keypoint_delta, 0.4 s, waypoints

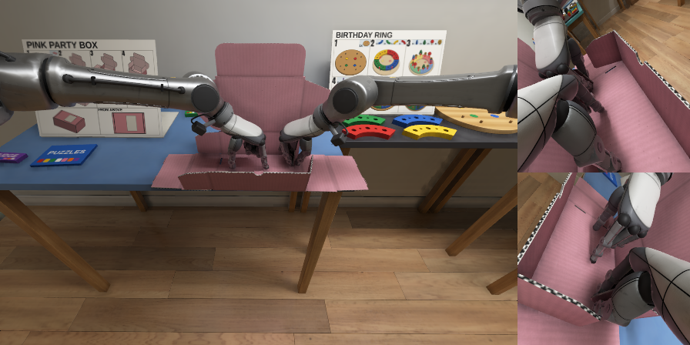R 100 387 491, 7 99 14, -93 2 37, 0, tips 17 41 134, 25 53 135, 6 56 134, -11 56 131. L -25 388 472, 0 100 1, -100 0 -7, 53, tips 11 -4 135, 16 -96 138, 7 -49 68, -11 -47 61. Base. Head 0 41. Camera 1206, 0 66 75, 100 0 0

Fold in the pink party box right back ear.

R501510501502500499502500499t503529487i496485493m501495498r500497499 L488492499493501499511499501t498509499i500489498m500502508r500503507 B500500500
